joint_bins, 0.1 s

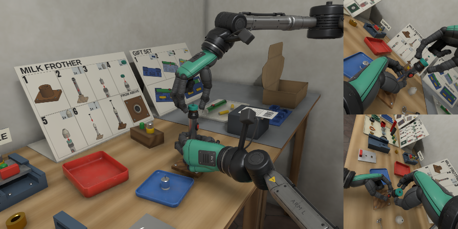R joints 95 31 -87 95 81 -55 11, 532 29 176, 0 0 -100, 57 82 0, 32, tips 15 23 124, 23 71 126, 6 70 125, -10 40 66, -21 39 59. L joints 4 21 -33 112 -44 -29 144, 527 36 89, 63 -76 -17, -77 -64 0, 16, tips 16 -31 124, 25 -62 125, 7 -62 125, -10 -42 56, -22 -41 51. Torso joints 238. Base. Camera 196 570 383, 56 -75 -34, -81 -59 -2

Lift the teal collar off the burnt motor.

128 127 128 127 128 128 128 70 128 132 128 128 123 128 128 124 128 128 128 128 128 128 128 128 128 128 128 128 128 128 3 128 128 128 128 128 128 128 128 128 128 128 128 128 128 128 128 128 128 128
